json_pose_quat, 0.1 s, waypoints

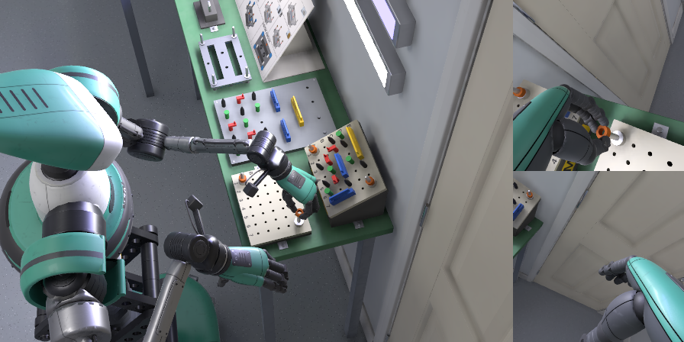R 350 -225 340, 0 0 -100, 100 0 0, 96, tips 15 -12 123, 21 106 124, 4 106 125, -13 107 122, -28 104 102. L 496 62 71, -1 0 -100, -83 55 1, 10, tips 15 -34 124, 24 -60 125, 6 -60 125, -10 -43 56, -22 -42 51. Base. Camera 336 -831 1652, 4 55 -84, 99 -14 -4
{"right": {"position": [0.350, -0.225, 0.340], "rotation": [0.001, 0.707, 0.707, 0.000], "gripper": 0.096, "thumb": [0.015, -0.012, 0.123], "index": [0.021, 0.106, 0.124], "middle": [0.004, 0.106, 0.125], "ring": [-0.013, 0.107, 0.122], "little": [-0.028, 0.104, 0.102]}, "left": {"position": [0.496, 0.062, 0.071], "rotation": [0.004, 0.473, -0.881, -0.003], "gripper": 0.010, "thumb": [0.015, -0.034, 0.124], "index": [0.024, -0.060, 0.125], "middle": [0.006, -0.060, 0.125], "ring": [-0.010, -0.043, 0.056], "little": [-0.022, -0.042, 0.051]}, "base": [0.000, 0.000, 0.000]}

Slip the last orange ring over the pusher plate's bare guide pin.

{"right": {"position": [0.350, -0.224, 0.340], "rotation": [0.000, 0.707, 0.707, 0.000]}, "left": {"position": [0.495, 0.062, 0.063], "rotation": [0.003, 0.475, -0.880, -0.003], "gripper": 0.000, "thumb": [0.016, -0.046, 0.120], "index": [0.023, -0.053, 0.123], "middle": [0.006, -0.055, 0.123], "ring": [-0.010, -0.042, 0.056], "little": [-0.021, -0.040, 0.052]}}
